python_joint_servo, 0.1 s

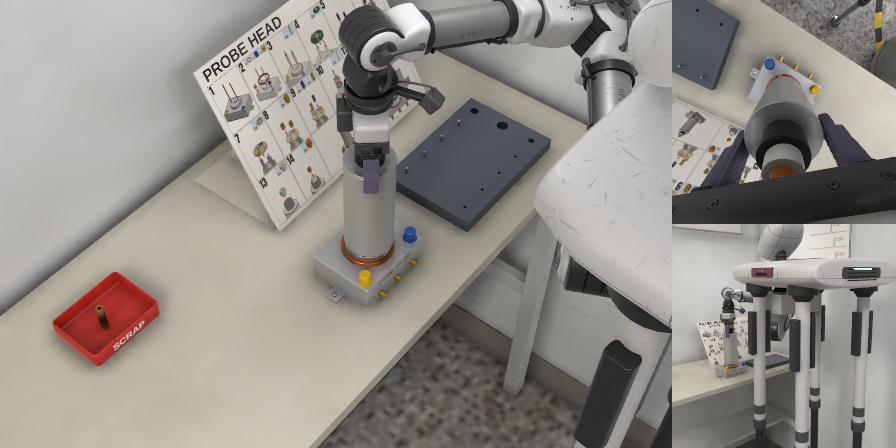R joints 57 99 -70 126 -70 101 -156, 600 43 231, 0 0 -100, -74 67 0, 77. Torso joints 687. Base. Camera -97 766 1258, 48 -45 -76, -70 -72 -1
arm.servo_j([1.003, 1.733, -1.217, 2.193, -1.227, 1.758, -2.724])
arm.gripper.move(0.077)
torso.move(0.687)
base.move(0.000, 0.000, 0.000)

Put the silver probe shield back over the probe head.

arm.servo_j([1.002, 1.728, -1.227, 2.195, -1.233, 1.755, -2.724])
arm.gripper.move(0.071)
